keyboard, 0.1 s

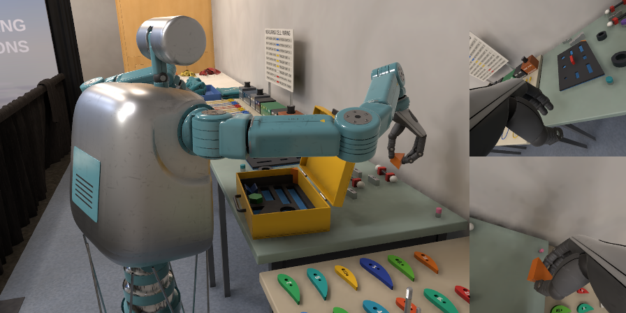R 437 375 1028, -27 96 8, 92 28 -29, 19, tips 15 28 124, 22 65 125, 4 61 125. L -165 364 1495, 0 100 0, -77 0 -64, 36, tips 15 -21 124, 21 -72 125, 4 -72 125. Base. Camera 1347, -1 33 95, 100 5 0

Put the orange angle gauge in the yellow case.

R> x15 B 1 16 -2.8
